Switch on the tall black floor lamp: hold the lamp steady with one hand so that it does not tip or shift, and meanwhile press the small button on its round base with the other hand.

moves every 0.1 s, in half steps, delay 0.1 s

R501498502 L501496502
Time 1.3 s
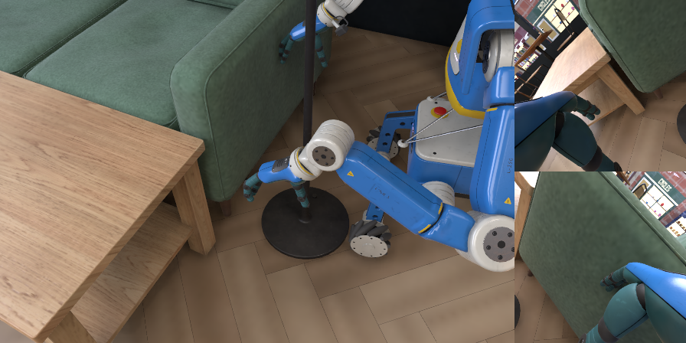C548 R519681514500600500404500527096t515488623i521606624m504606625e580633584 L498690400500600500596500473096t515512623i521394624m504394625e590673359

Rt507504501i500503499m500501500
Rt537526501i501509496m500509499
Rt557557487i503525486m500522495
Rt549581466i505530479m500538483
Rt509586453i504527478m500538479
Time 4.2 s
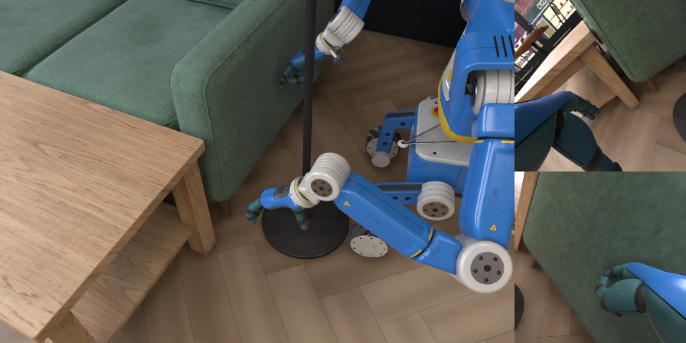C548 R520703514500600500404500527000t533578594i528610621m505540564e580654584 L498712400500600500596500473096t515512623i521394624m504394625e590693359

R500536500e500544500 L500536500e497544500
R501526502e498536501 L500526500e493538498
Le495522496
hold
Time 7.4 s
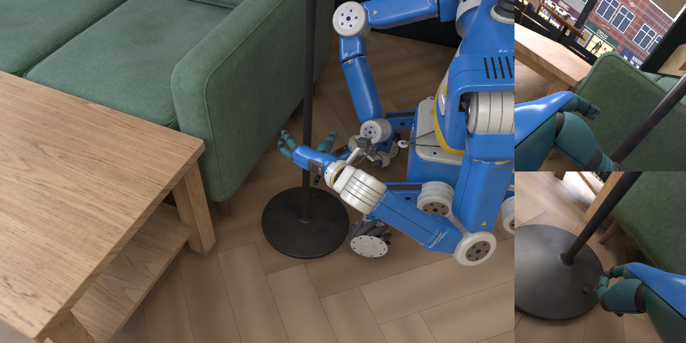C548 R544774485500600500400500505000t533578594i528610621m505540564e557670545 L518684442505522598600500495096t515512623i521394624m504394625e606725394

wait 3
R502496499 L501496502
hold
R500496500
R500496500
hold
hold
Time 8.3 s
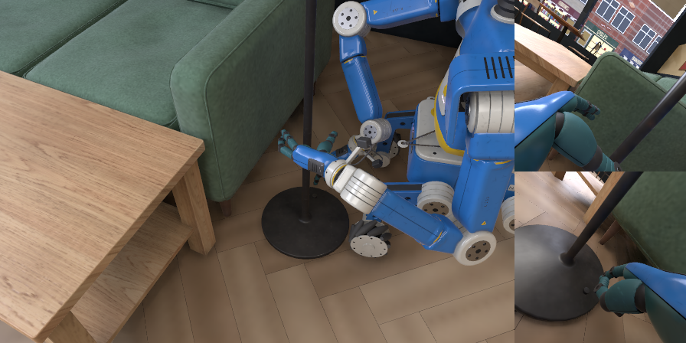C548 R544774485500600500400500505000t533578594i528610621m505540564e557670545 L518684442505521598600500495096t515512623i521394624m504394625e606725394

R502506499e498502491 L504496522t500496501i500510501m500510500e503498498
R503516498e498506481 L506496544t500490501i500512501m500512500e506498491
R504524495e496508475 L509498561t500489501i500513500m500512500e503500500
R503526498e497508472 L506498564t500487500i500511500m500512500e500504513
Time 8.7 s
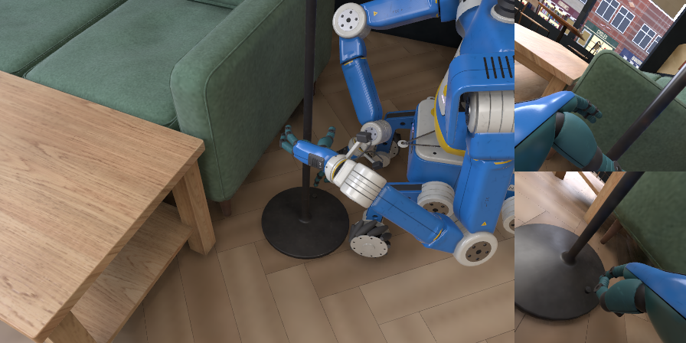C548 R544775485500600500400500505000t533578594i528610621m505540564e556670543 L518684446505521598600500495089t515507624i521404626m504402625e606725394

R502522496e496506475 L505496559t500488500i500512500m500512500e496502508
R502518499e497506480 L503496550t500488500i500512500m500512500e494498492
R502512499e499506486 L504498535t500488500i500512500m500512500e496498488
R501506502 L503498520t500489500i500512500m500512500
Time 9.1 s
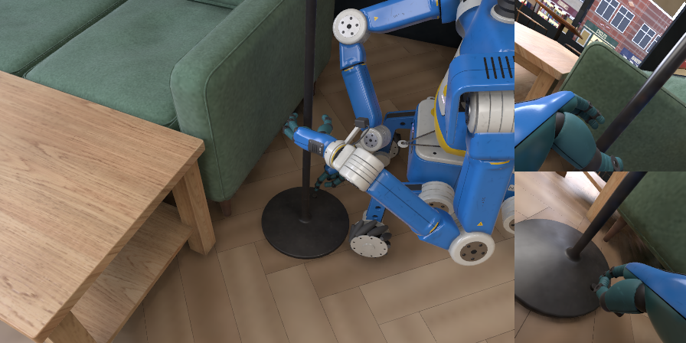C548 R545780484500600500400500505000t533578594i528610621m505540564e556671538 L519684457505521598600500495059t515492624i521419625m504417625e606725394

R500502500 Lt500490500i500512500m500512500
R500500500 L501496504t500490500i500512500m500512500
Lt500490500i500506500m500511500
Lt500489500i500501500m500506500
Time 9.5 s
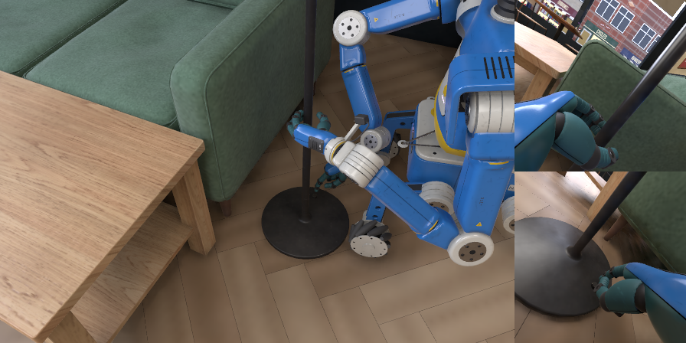C548 R545781484500600500400500505000t533578594i528610621m505540564e556672538 L519684459505521598600500495028t515477625i521435626m504434626e605725394

Lt500498499i500504499m500502499
L504498502t501490496i500512496m500505497
Lt502479491i499520493m500510495
Lt503470486i499525489m500513494
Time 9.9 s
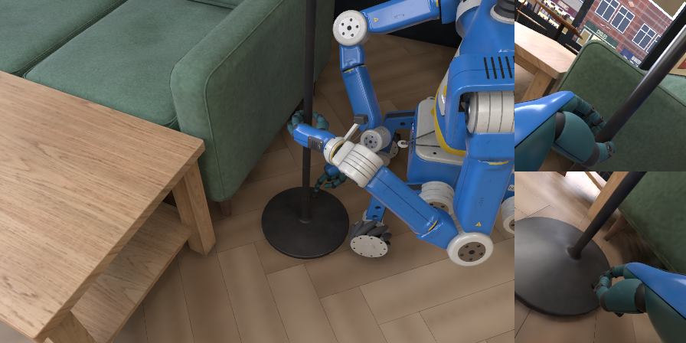C548 R545781484500600500400500505000t533578594i528610621m505540564e556672538 L519684459505521598600500495019t516469623i521436625m504435626e605725394

R500504500e500500493 Lt503472488
R500516500e498504481 Lt503471487i495526489m501515494
R500524500e499508476 L506490501501502502500m501513495
R500524503e500510477 L506492501t501470486
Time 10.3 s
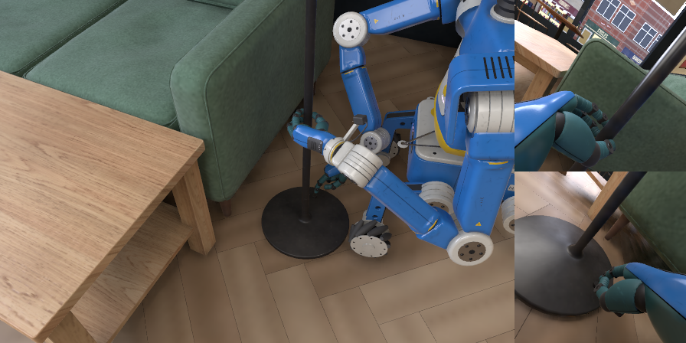C548 R545783484500600500400500505000t533578594i528610621m505540564e556672536 L519684460505522598600499495015t517467623i524438625m504437625e605725394

R500518500e501508482 Lm501514494
R500514500e502506486
R502508499 Lt504472488
hold
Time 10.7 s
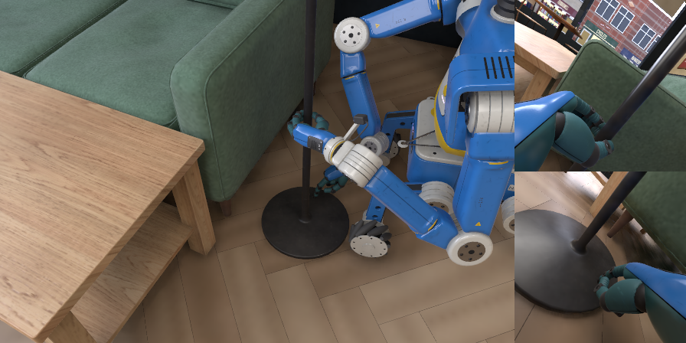C548 R545787484500600500400500505000t533578594i528610621m505540564e556674532 L519684460505521598600500495015t515467623i520438625m504436625e605725394

hold
R498498501 Lt504473489i500524490m500513495
hold
Lt503474489
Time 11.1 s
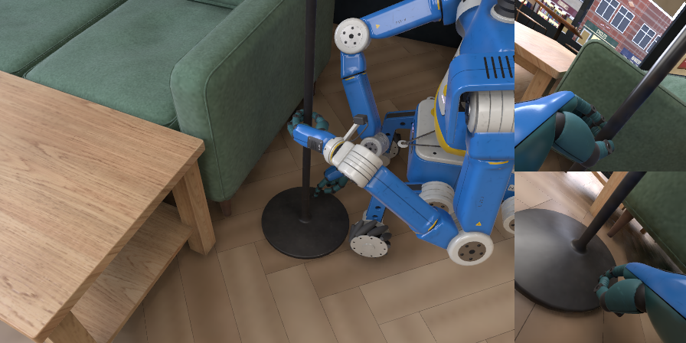C548 R545788484500600500400500505000t533578594i529610621m505540564e556674532 L519684460505521598600500495015t517468623i526439626m504437625e605725394

R500500500 Lt501475489i492522490m501512495
R500504500 Lt500476490i491521491m501511496
Lm501511496
Lt504476490m501512495
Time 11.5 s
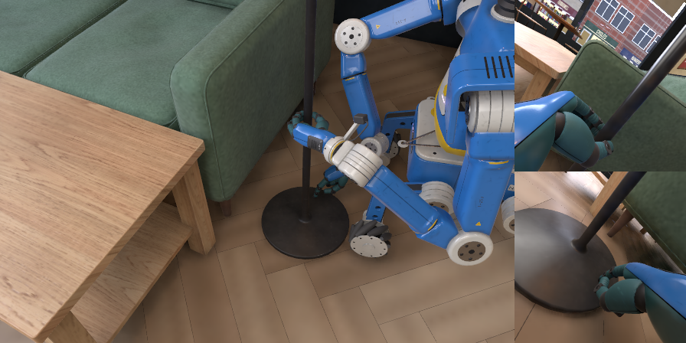C548 R545788484500600500400500505000t533578594i529610621m505540564e556674532 L519684460505521598600500495015t514467623i517438625m504436626e605725394

Lt505475490i502523491
hold
Ri501499501
R501496502
R501488502
R500476500i500500499e496488511
R500464500i500501499e497486525
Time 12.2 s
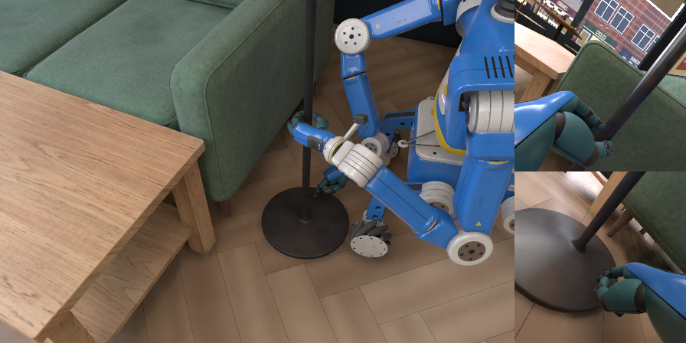C548 R545788484499600500400499505000t533578594i530610622m505540564e556674532 L519684460505521598600501494015t514467623i517438625m504436626e605725394

R500450500i499500500e499484538 Lt502487496i502512496m500506498
R500440500i499500500e497474535 Lt499500500i500501500m500501500
R499432498e492462526 L505500496t500502500i499498500m500498500
R500428497e487448515 L504500495t500504500i499496500m500496500
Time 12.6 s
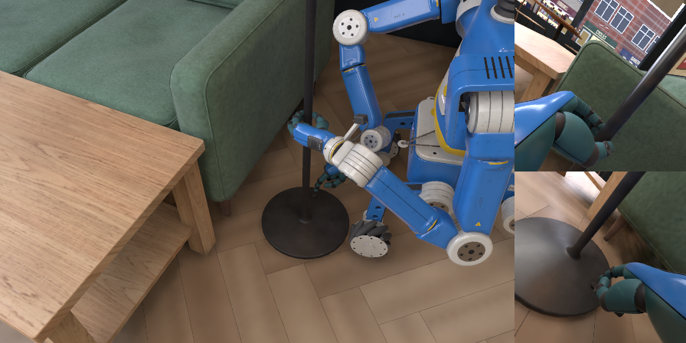C548 R545779484500600500400500505000t533578594i529610621m505540564e556671538 L519684460505521598600501494017t514468623i518437626m504436626e605725394

R500426500 L503500480t500511500i499490499m500491499
R500426500 L500498454t501523501i501477498m501478498
R500428500 L497498424t501531501i503466498m501474499
R502430499 L496498400t501531500i503469499m500470500
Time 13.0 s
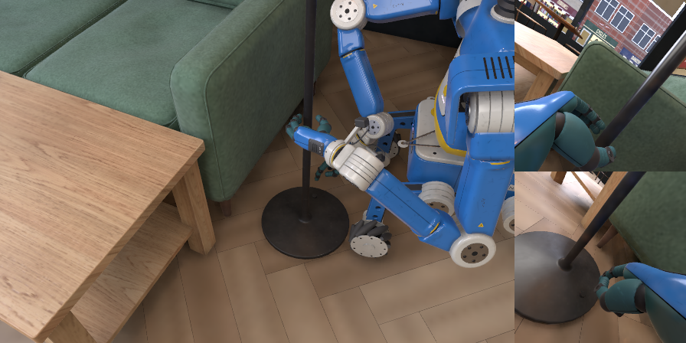C548 R545766484500600500400500505000t533578594i528610621m505540564e553660541 L519684456506521598600500494042t514480624i517424625m504423625e606724391

R501434502 L495498391i503483499
R500440500 L497496394t500510499e513482460
R500452500 L496496412
R500462500 L499496436t500501500
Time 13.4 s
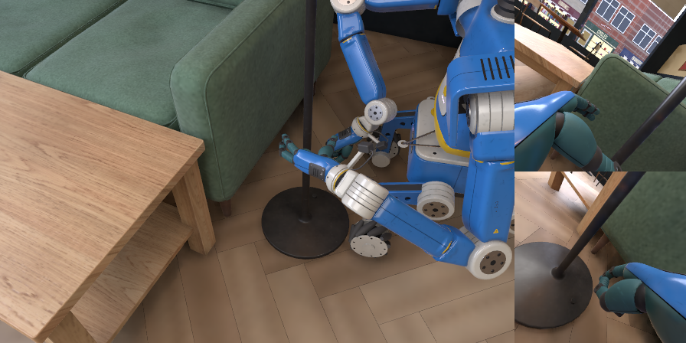C548 R545754484500600500400500505000t533578594i528610621m505540564e552651543 L518684436506521598600500494096t515511623i521394624m504394626e609721382

R501476502 L498498461
R500486500
hold
hold
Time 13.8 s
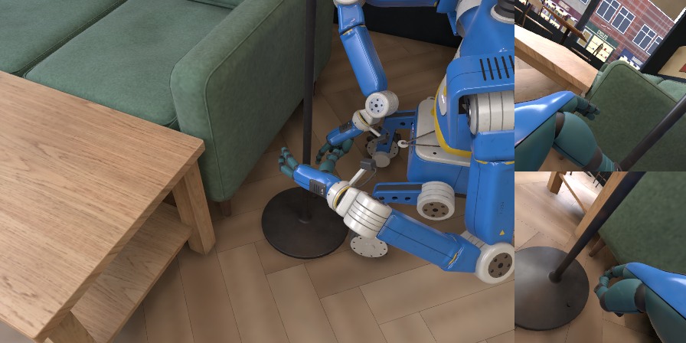C548 R545749484500600500400500505000t533578594i528610621m505540564e552646544 L517684427506521598600500494096t515512623i521394624m504394625e609719379

hold
hold
hold
hold
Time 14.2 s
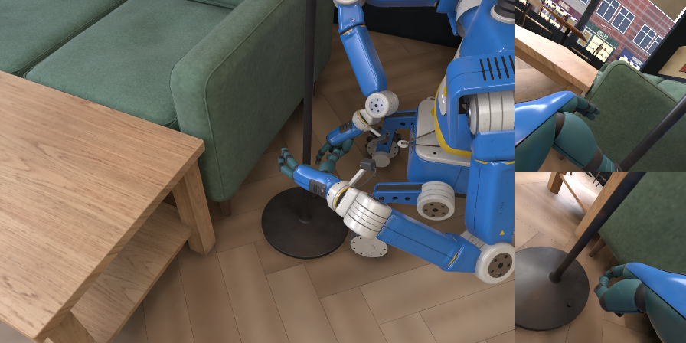C548 R545748484500600500400500505000t533578594i528610621m505540564e552646544 L517684427506521598600500494096t515512623i521394624m504394625e609719379

hold
hold
hold
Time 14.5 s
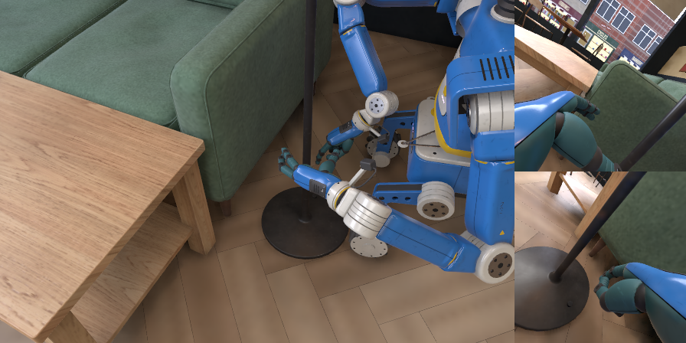C548 R545749484500600500400500505000t533578594i528610621m505540564e552646544 L517684427506521598600500494096t515512623i521394624m504394625e609719379

hold
hold
hold
hold
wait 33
done
